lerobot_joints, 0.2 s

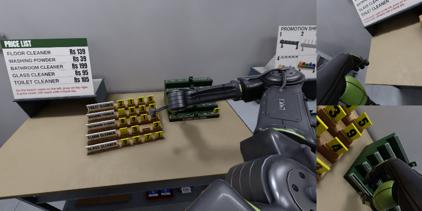R joints 108 73 -123 125 41 -83 77, 428 -404 109, -7 -33 -94, 92 -39 6, 16, tips 15 31 124, 24 63 126, 7 63 125, -10 40 66, -21 40 59. L joints 97 63 -61 115 79 -97 48, 451 275 336, 0 0 -100, -100 0 0, 96, tips 15 12 123, 21 -106 124, 4 -106 125, -13 -107 122, -28 -104 102. Torso joints 411. Base. Head -36 40. Camera 91 -50 570, 62 -45 -64, -59 -81 0
{"right_j1.pos": 108.3, "right_j2.pos": 73.2, "right_j3.pos": -123.2, "right_j4.pos": 124.9, "right_j5.pos": 40.7, "right_j6.pos": -82.8, "right_j7.pos": 77.2, "right_grip.pos": 17, "right_thumb_x.pos": 15.0, "right_thumb_y.pos": 31.4, "right_thumb_z.pos": 124.0, "right_index_x.pos": 23.9, "right_index_y.pos": 62.9, "right_index_z.pos": 125.7, "right_middle_x.pos": 6.9, "right_middle_y.pos": 62.5, "right_middle_z.pos": 125.1, "right_ring_x.pos": -9.9, "right_ring_y.pos": 40.4, "right_ring_z.pos": 66.0, "right_little_x.pos": -21.2, "right_little_y.pos": 39.7, "right_little_z.pos": 58.7, "left_j1.pos": 97.1, "left_j2.pos": 62.9, "left_j3.pos": -60.8, "left_j4.pos": 115.0, "left_j5.pos": 78.9, "left_j6.pos": -97.4, "left_j7.pos": 48.0, "left_grip.pos": 100, "left_thumb_x.pos": 15.1, "left_thumb_y.pos": 12.0, "left_thumb_z.pos": 123.1, "left_index_x.pos": 21.1, "left_index_y.pos": -105.7, "left_index_z.pos": 124.2, "left_middle_x.pos": 4.0, "left_middle_y.pos": -106.2, "left_middle_z.pos": 125.3, "left_ring_x.pos": -12.5, "left_ring_y.pos": -106.9, "left_ring_z.pos": 121.5, "left_little_x.pos": -28.1, "left_little_y.pos": -104.4, "left_little_z.pos": 102.2, "t1.pos": 410.9, "forward.pos": 0.0, "left.pos": 0.0, "turn_left.pos": 0.0, "pan.pos": -35.8, "tilt.pos": 40.0}

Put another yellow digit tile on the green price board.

{"right_j1.pos": 106.3, "right_j2.pos": 63.2, "right_j3.pos": -121.6, "right_j4.pos": 123.9, "right_j5.pos": 43.5, "right_j6.pos": -86.1, "right_j7.pos": 83.9, "right_grip.pos": 17, "right_thumb_x.pos": 15.0, "right_thumb_y.pos": 31.3, "right_thumb_z.pos": 124.0, "right_index_x.pos": 23.8, "right_index_y.pos": 62.9, "right_index_z.pos": 125.7, "right_middle_x.pos": 6.8, "right_middle_y.pos": 62.6, "right_middle_z.pos": 125.1, "right_ring_x.pos": -9.9, "right_ring_y.pos": 40.5, "right_ring_z.pos": 65.8, "right_little_x.pos": -21.3, "right_little_y.pos": 38.7, "right_little_z.pos": 59.7, "left_j1.pos": 97.2, "left_j2.pos": 62.9, "left_j3.pos": -60.7, "left_j4.pos": 115.0, "left_j5.pos": 79.1, "left_j6.pos": -97.5, "left_j7.pos": 48.0, "left_grip.pos": 100, "left_thumb_x.pos": 15.1, "left_thumb_y.pos": 12.0, "left_thumb_z.pos": 123.1, "left_index_x.pos": 21.1, "left_index_y.pos": -105.7, "left_index_z.pos": 124.2, "left_middle_x.pos": 4.0, "left_middle_y.pos": -106.2, "left_middle_z.pos": 125.3, "left_ring_x.pos": -12.5, "left_ring_y.pos": -106.9, "left_ring_z.pos": 121.5, "left_little_x.pos": -28.1, "left_little_y.pos": -104.4, "left_little_z.pos": 102.2, "t1.pos": 409.6, "forward.pos": -0.1, "left.pos": 0.0, "turn_left.pos": 0.0, "pan.pos": -35.8, "tilt.pos": 40.0}
